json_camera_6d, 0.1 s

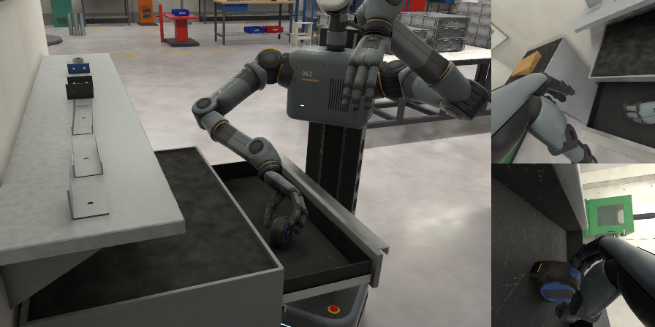R 91 154 1106, -25 90 -36, 85 3 -53, 60, tips 17 8 123, 27 85 125, 6 85 125, -16 85 121. L 251 -152 993, -2 92 40, 42 -36 83, 96, tips 17 13 122, 29 -106 123, 6 -107 125, -18 -107 121. Camera 1489, 2 -92 -40
{"right": {"position": [0.091, 0.154, 1.106], "rotation": [0.462, 0.439, 0.771, 0.850, 0.029, -0.526], "gripper": 0.060, "thumb": [0.017, 0.008, 0.123], "index": [0.027, 0.085, 0.125], "middle": [0.006, 0.085, 0.125], "ring": [-0.016, 0.085, 0.121]}, "left": {"position": [0.251, -0.152, 0.993], "rotation": [-0.906, -0.183, 0.381, 0.423, -0.357, 0.833], "gripper": 0.096, "thumb": [0.017, 0.013, 0.122], "index": [0.029, -0.106, 0.123], "middle": [0.006, -0.107, 0.125], "ring": [-0.018, -0.107, 0.121]}}

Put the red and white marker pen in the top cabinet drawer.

{"right": {"position": [0.087, 0.132, 1.095], "rotation": [0.518, 0.388, 0.762, 0.821, 0.025, -0.571], "gripper": 0.059, "thumb": [0.016, 0.008, 0.123], "index": [0.027, 0.084, 0.125], "middle": [0.006, 0.085, 0.124], "ring": [-0.016, 0.085, 0.121]}, "left": {"position": [0.251, -0.152, 0.993], "rotation": [-0.906, -0.183, 0.381, 0.423, -0.356, 0.833], "gripper": 0.096, "thumb": [0.017, 0.013, 0.122], "index": [0.029, -0.106, 0.123], "middle": [0.006, -0.107, 0.125], "ring": [-0.018, -0.107, 0.121]}}
